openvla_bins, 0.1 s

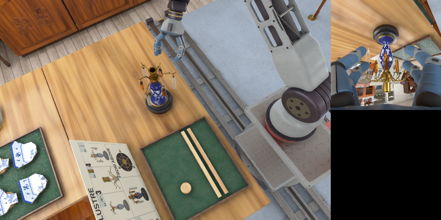R 11 -243 1074, -18 88 44, 92 30 -23, 74, tips 18 -45 147, 18 45 147, -18 45 147, -18 -45 147. Base. Camera 1037, -8 -44 -89

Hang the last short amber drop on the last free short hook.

128 128 128 128 128 128 191 128 125 128 128 131 128 128 131 128 128 125 128 128 128 128
